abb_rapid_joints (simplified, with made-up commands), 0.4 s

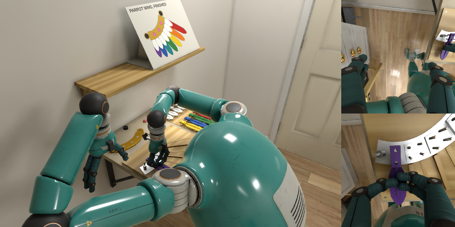R joints 118 34 -65 126 -85 98 30, 314 27 43, 0 2 -100, -4 -100 -2, 0, tips 0 -9 130, 12 6 131, -12 6 131. L joints 112 102 -27 130 -44 115 -19, 299 289 235, 0 0 -100, 0 -100 0, 126, tips 0 75 145, 12 -74 147, -12 -74 147. Torso joints 310. Base. Camera -172 605 774, 50 -69 -53, -82 -58 -2
T_ROB_R: MoveAbsJ [118.4,34.0,-64.6,125.5,-84.8,97.6,29.9], v10, fine, tool0;
T_ROB_R: g_MoveTo 0.0;
T_ROB_R: Set_thumb [0.0,-9.3,129.6];
T_ROB_R: Set_index [11.5,5.6,130.8];
T_ROB_R: Set_middle [-11.5,5.6,130.9];
T_ROB_L: MoveAbsJ [111.9,102.2,-27.1,129.6,-43.6,115.2,-18.6], v10, fine, tool0;
T_ROB_L: g_MoveTo 126.1;
T_ROB_L: Set_thumb [0.0,75.1,145.4];
T_ROB_L: Set_index [11.5,-74.1,146.5];
T_ROB_L: Set_middle [-11.5,-74.1,146.5];
Set_torso [310.5];
Set_base [0.0,0.0,0.0];

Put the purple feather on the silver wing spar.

T_ROB_R: MoveAbsJ [117.0,34.6,-65.6,126.2,-86.5,97.0,29.5], v30, fine, tool0;
T_ROB_R: Set_thumb [0.0,-2.2,124.6];
T_ROB_R: Set_index [11.5,-0.1,127.6];
T_ROB_R: Set_middle [-11.5,-0.2,127.7];
Set_base [-0.2,-0.1,0.0];
